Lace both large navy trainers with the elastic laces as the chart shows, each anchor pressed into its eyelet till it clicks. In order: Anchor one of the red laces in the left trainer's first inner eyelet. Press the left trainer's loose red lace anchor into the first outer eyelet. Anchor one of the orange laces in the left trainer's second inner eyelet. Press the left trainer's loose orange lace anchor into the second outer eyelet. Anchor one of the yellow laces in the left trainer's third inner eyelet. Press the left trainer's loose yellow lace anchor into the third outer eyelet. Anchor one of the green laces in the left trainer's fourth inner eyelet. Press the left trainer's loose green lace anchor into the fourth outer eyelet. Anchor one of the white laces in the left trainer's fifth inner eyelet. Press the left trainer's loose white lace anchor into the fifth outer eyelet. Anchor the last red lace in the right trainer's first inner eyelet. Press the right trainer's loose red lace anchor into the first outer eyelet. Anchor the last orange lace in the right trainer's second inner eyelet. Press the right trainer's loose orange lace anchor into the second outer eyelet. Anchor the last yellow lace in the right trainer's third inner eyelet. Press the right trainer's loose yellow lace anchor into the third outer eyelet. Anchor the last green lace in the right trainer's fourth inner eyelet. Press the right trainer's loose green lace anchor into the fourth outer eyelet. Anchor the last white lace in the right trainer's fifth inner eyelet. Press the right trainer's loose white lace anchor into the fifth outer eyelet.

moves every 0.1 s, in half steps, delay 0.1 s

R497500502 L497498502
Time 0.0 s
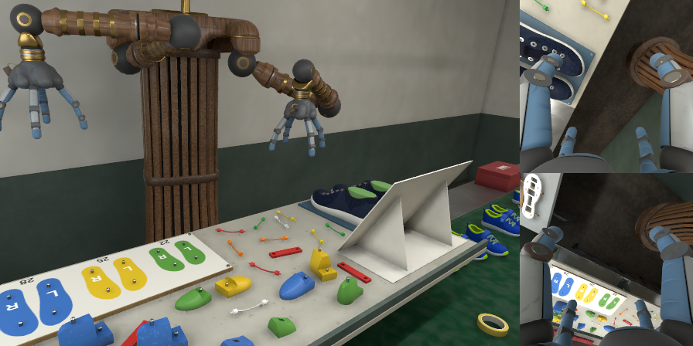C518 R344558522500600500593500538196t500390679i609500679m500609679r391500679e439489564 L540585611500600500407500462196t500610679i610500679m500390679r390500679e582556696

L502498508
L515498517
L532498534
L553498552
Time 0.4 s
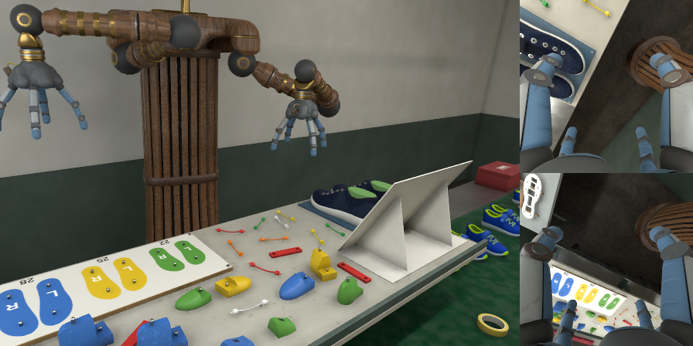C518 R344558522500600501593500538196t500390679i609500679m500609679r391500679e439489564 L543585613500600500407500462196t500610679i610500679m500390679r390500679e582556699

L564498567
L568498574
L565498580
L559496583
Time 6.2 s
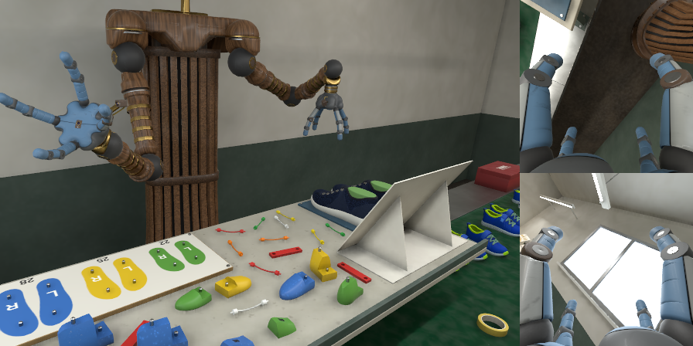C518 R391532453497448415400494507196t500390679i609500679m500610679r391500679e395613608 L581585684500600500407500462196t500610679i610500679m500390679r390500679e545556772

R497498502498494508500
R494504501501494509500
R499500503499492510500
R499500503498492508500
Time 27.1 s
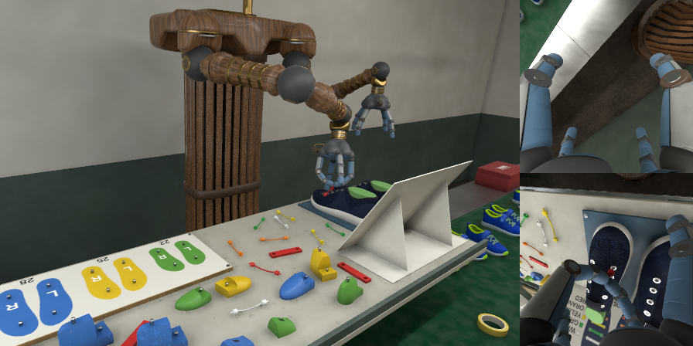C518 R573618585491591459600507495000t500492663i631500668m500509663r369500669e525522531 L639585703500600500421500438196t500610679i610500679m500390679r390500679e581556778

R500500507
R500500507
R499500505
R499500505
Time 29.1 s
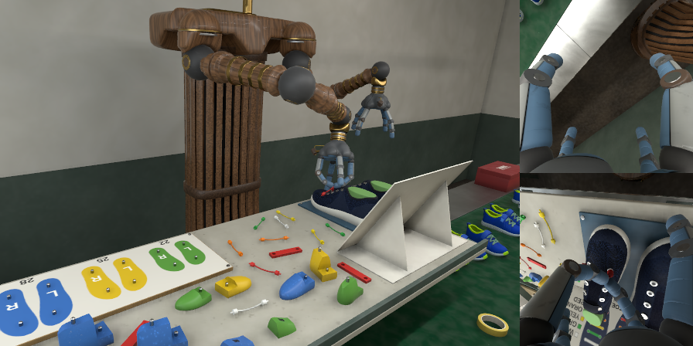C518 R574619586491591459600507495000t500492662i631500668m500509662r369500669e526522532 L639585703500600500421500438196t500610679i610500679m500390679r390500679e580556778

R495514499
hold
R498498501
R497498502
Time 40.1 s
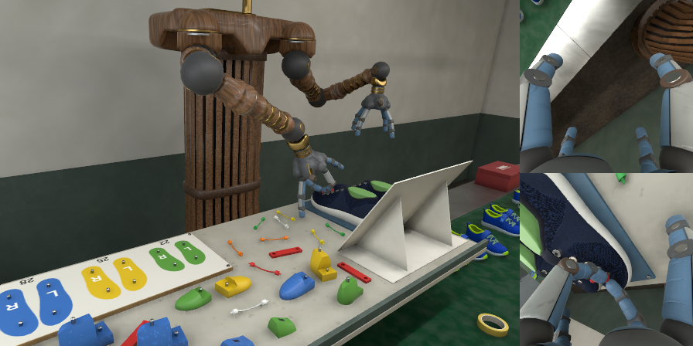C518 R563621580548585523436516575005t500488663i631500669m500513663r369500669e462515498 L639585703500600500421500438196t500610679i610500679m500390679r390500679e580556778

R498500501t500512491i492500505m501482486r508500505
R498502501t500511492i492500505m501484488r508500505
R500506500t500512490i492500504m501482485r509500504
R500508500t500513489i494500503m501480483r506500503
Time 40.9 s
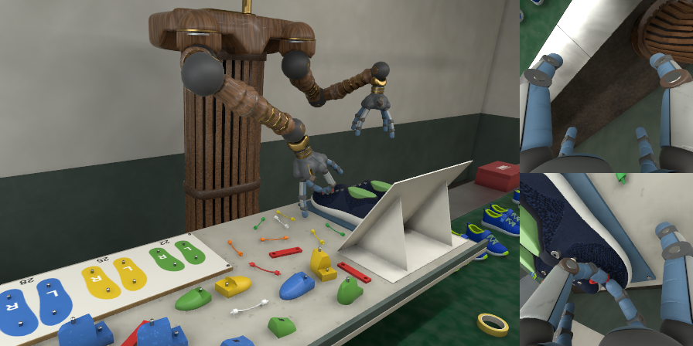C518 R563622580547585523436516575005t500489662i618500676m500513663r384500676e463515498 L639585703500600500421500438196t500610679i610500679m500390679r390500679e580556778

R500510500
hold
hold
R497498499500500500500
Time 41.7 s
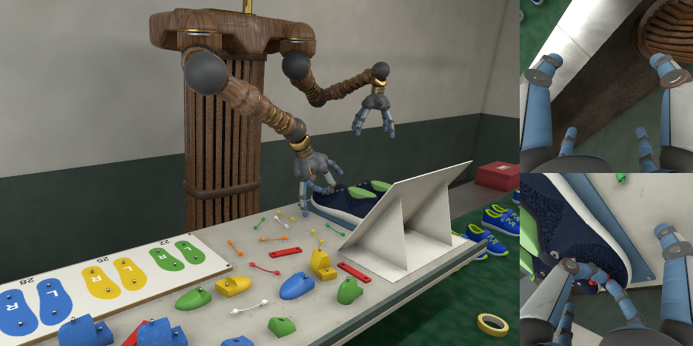C518 R563622580546586522436516575005t500489663i616500677m500513663r384500676e464515498 L639585703500600500421500438196t500610679i610500679m500390679r390500679e580556778

hold
hold
hold
hold
R497502499501500497500t500507494m501489491
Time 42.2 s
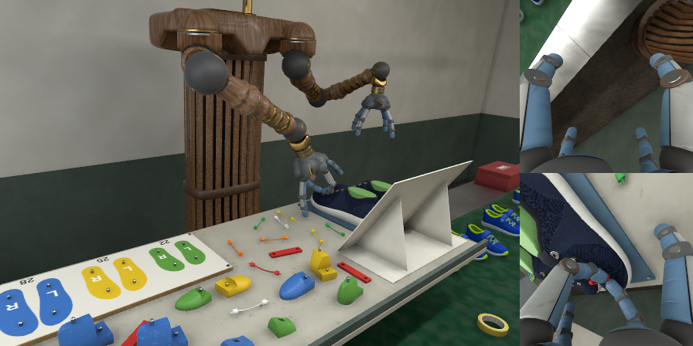C518 R563622580546586522436516575005t500489663i616500677m500513663r384500676e465515498 L639585703500600500421500438196t500610679i610500679m500390679r390500679e580556778

R498506501502500496500t500501500m500499500
R500508500t500499500m500501500
R500510500502498499500t500498500m500502500
Rt500497500m500503500
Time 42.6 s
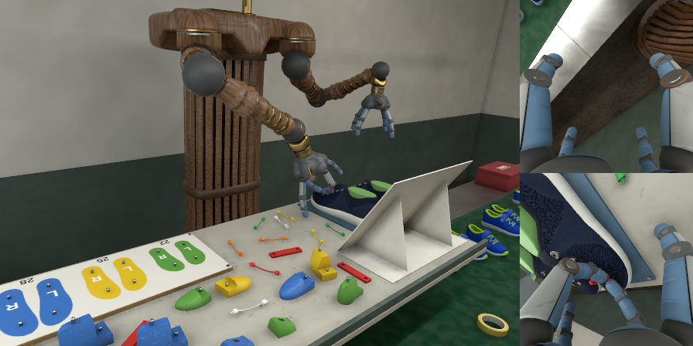C518 R563622580547585522436516575005t500488663i616500677m500513663r384500676e464515498 L639584703500600500421500438196t500610679i610500679m500390679r390500679e580556778

R500508500t500496500i502500499m500504500r498500499
Rt500493501i514500493m500504500r487500493
Rt500492502i524500487r483500491
Rt500491503i523500487r479500487
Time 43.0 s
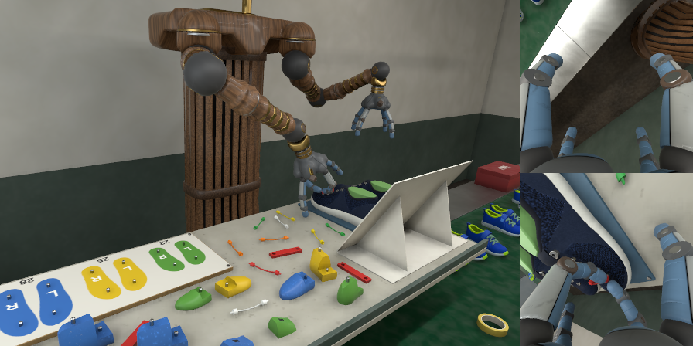C518 R563622580547586522435517574011t500487661i616500677m500517663r381500675e465515498 L639585703500600500421500438196t500610679i610500679m500390679r390500679e580556778

Ri527501479r487500491
R499506498t500492505i512500489r489500492
R500502496i509500492r493500495
R499494498t500493505i503500497r495500496
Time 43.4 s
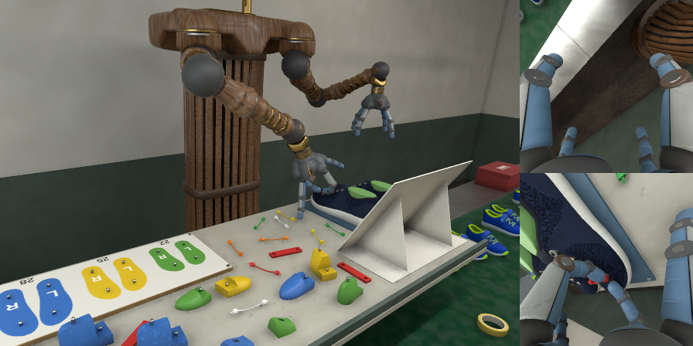C518 R563622580548585522435517574016t500483660i642500661m500518663r360500662e463516498 L639585703500600500421500438196t500610679i610500679m500390679r390500679e580556778

R497482499502498499500i503500497r497500497
R490476495500498500500r498500498
R476480484498500504500t500502500i503500497
R458490465501514509500t500505498
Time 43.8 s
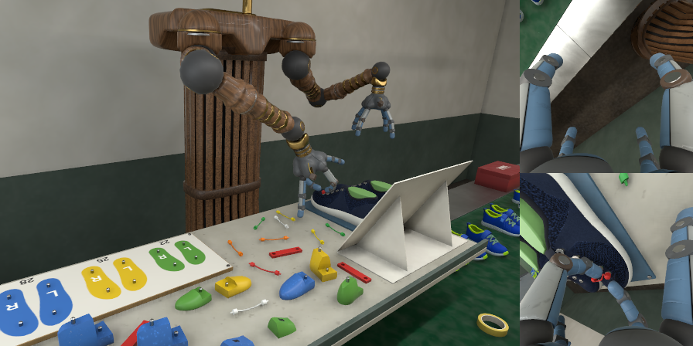C518 R563619579548585522435517574023t500476665i642500661m500518663r355500658e462513498 L639585703500600500421500438196t500610679i610500679m500390679r390500679e580556778

R440504443509534515500i503500497
R426512428515548521500i503500497
R422516421517556525500t500501499i503500497
R422516421517558527500i506500495
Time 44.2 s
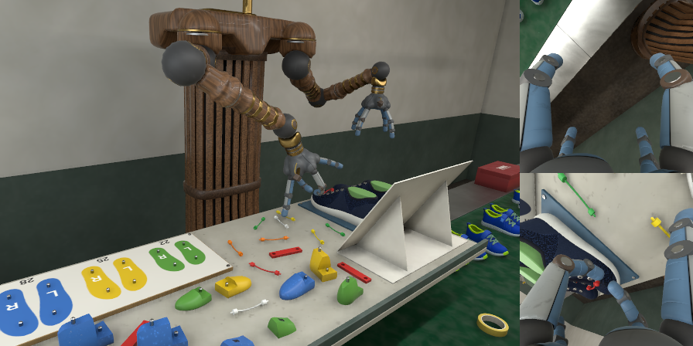C518 R551619567543589517452506587018t500481663i640500663m500518663r354500657e449509496 L639585703500600500421500438196t500610679i610500679m500390679r390500679e580556778

R420516422517558527500i507500494 L498500501
R420514422515558526500i507500493
R419516420515558526500i503500497
R418518421512560523500i502500498e436482510
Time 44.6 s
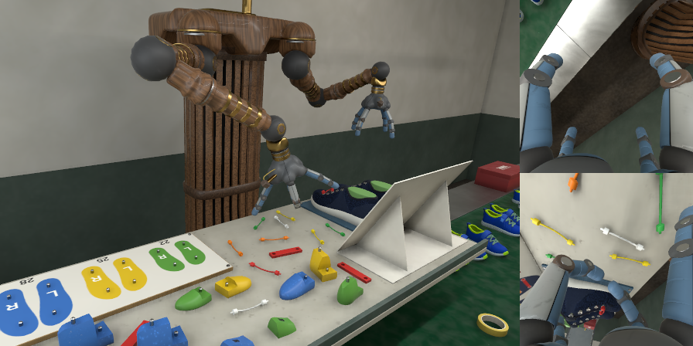C518 R533623550532594512495489599018t500481663i645500659m500518663r354500657e430507497 L639585703500600500421500438196t500610679i610500679m500390679r390500679e580556778

R417518420506560522500i503500498
R415518418503560521500i504500496
R414518416502560520500i502500498
R414518416501562521500e448492515
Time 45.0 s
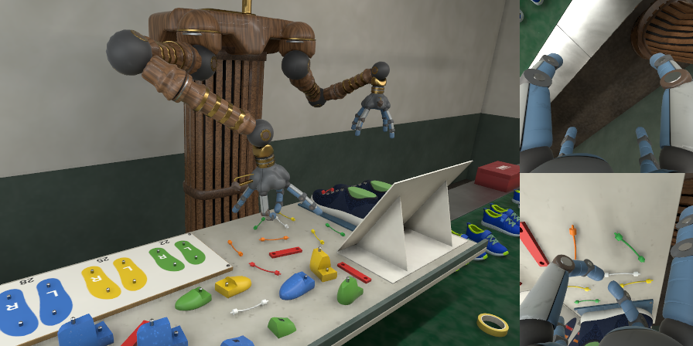C518 R515627532521598507542485590018t500481663i645500658m500518663r354500657e415504500 L639585703500600500421500438196t500610679i610500679m500390679r390500679e580556778

R414516416501560521500e462486514
R417516417500558519500e466490513
R422516421499556517500e468496512
R434512437499548514500e482498509
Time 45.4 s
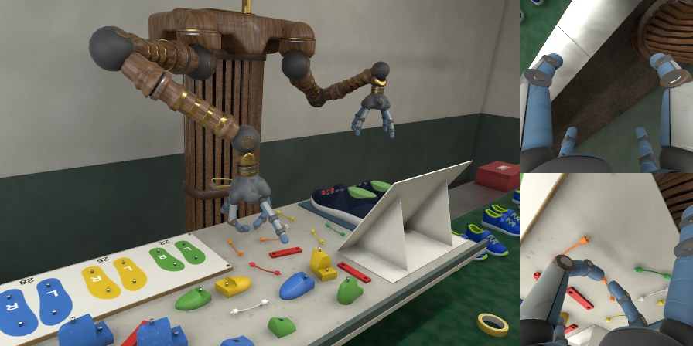C518 R497631513508600502579492561018t500481663i646500657m500518663r354500657e404503504 L639585703500600500421500438196t500610679i610500679m500390679r390500679e580556778

R454508458500532512500e490496503
R474504476500516507500
R490500492498506504500
hold
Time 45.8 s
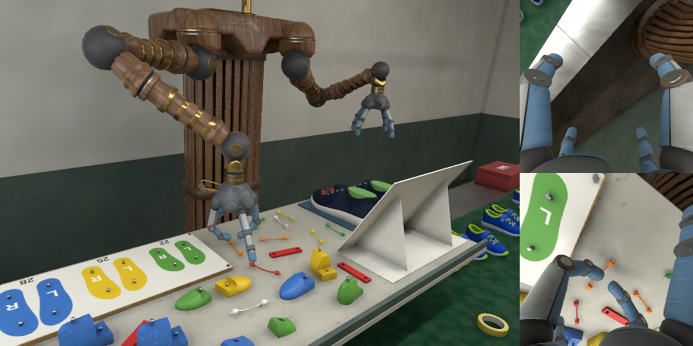C518 R486633503501600501593499538018t500481663i646500657m500518663r354500657e400502506 L639585703500600500421500438196t500610679i610500679m500390679r390500679e580556778

hold
R498500501500500500500
R497504502500502500500
R496512505500506500500
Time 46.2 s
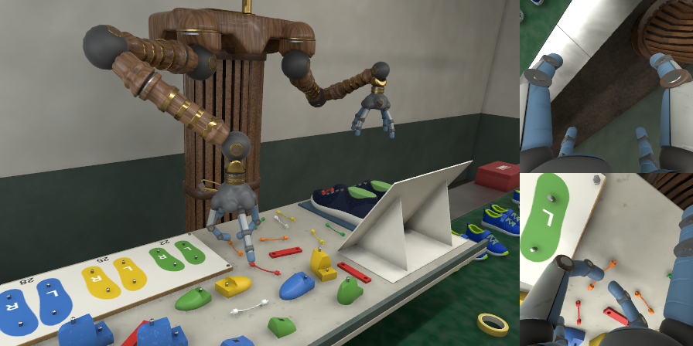C518 R486633503500600500593500537018t500481663i646500657m500518663r354500657e401502505 L639585703500600500421500438196t500610679i610500679m500390679r390500679e580556778

R495520508500508500500
R494526506500508500500
R493524504
R497516502500502500500
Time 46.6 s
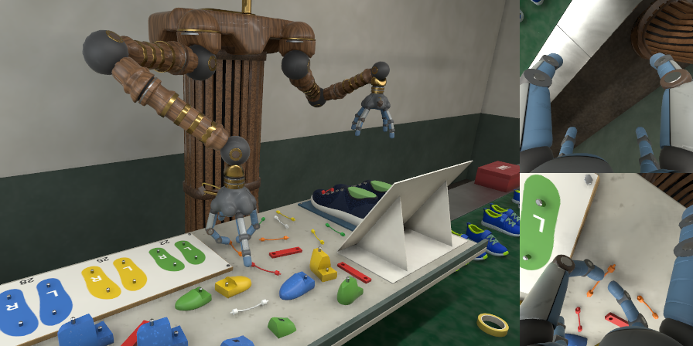C518 R485637504500600501595500532018t500481663i646500657m500518663r354500657e400506505 L639585703500600500421500438196t500610679i610500679m500390679r390500679e580556778

R498508501
hold
hold
hold
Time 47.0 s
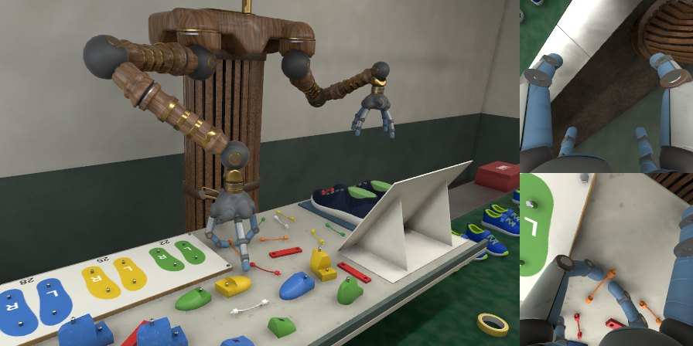C518 R485640504500600501595500531018t500481663i646500657m500518663r354500657e400508505 L639585703500600500421500438196t500610679i610500679m500390679r390500679e580556778

Rt500505500m500495500
hold
Rt500505500m500495500
Rt500505500m500495500
Rt500505500m500495500
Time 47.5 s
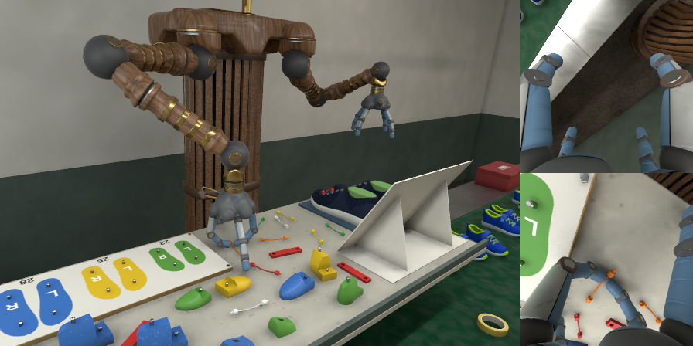C518 R485640504500600501595500532007t500487663i646500657m500513663r354500657e400508505 L639585703500600500421500438196t500610679i610500679m500390679r390500679e580556778

Rt500505500m500495500
Rt500505500m500494500
Rt500505500m500494501
Rt500503500m500496500
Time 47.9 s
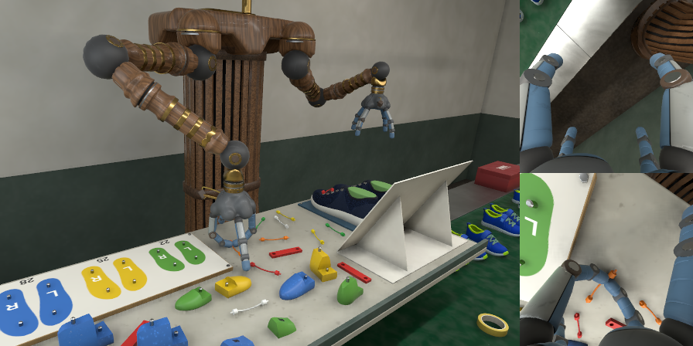C518 R485639504500600501595500532000t500492664i646500657m500509664r354500657e400508505 L639585703500600500421500438196t500610679i610500679m500390679r390500679e580556778

R496502500t500504497i498500501m500495496r501500502
Rt500506495i493500506m500492494r505500505
Ri492500506r508500506
Ri492500506r508500506
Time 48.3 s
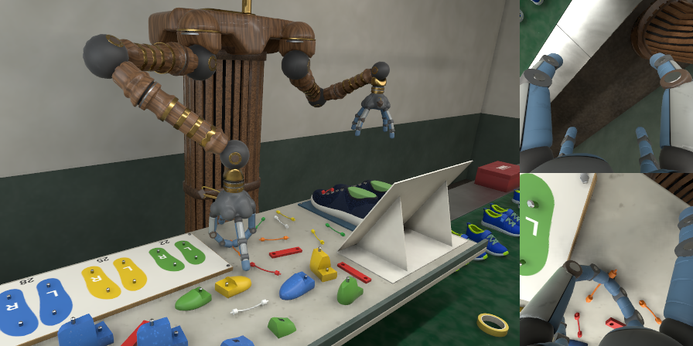C518 R485639504500600501595500532000t500492665i642500661m500508665r356500660e400508505 L639585703500600500421500438196t500610679i610500679m500390679r390500679e580556778

Ri492500506r508500506
Ri492500505r508500506
Ri492500505r508500505
Ri492500505r508500505
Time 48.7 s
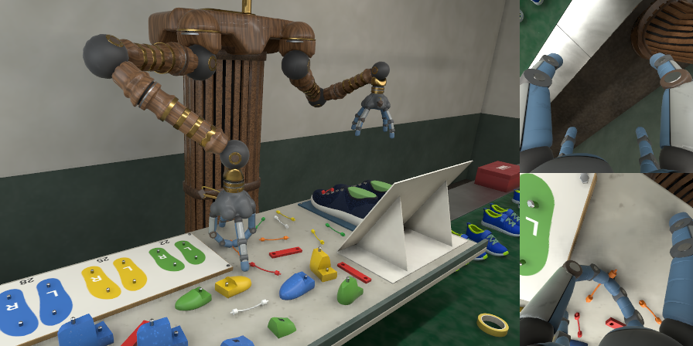C518 R485639504500600501595500532000t500492665i634500667m500508665r365500666e400508505 L639585703500600500421500438196t500610679i610500679m500390679r390500679e580556778

R497498502t500505496r508500505
R497492502m500493495r508500505
R497480499r507500505
R499466498r504500502
